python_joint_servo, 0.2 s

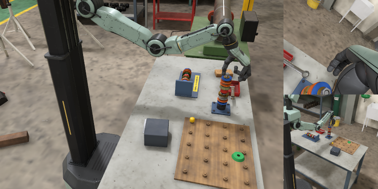R joints 4 59 59 1 -93 -3, 839 -34 216, -20 1 -98, 98 -2 -20, 65, tips 21 12 149, 30 96 150, 8 96 150, -14 48 80. Torso joints 673. Base. Camera 694 -1270 894, -22 80 -56, 97 25 -2
arm.servo_j([0.076, 1.026, 1.030, 0.024, -1.615, -0.046])
arm.gripper.move(0.065)
arm.move_thumb(0.021, 0.012, 0.149)
arm.move_index(0.030, 0.096, 0.150)
arm.move_middle(0.008, 0.096, 0.150)
arm.move_ring(-0.014, 0.048, 0.080)
torso.move(0.673)
base.move(0.000, 0.000, 0.000)

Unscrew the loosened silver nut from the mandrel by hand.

arm.servo_j([0.090, 1.035, 1.012, 0.031, -1.610, -0.059])
arm.gripper.move(0.062)
arm.move_thumb(0.019, 0.014, 0.148)
arm.move_middle(0.008, 0.097, 0.150)
arm.move_ring(-0.014, 0.049, 0.080)
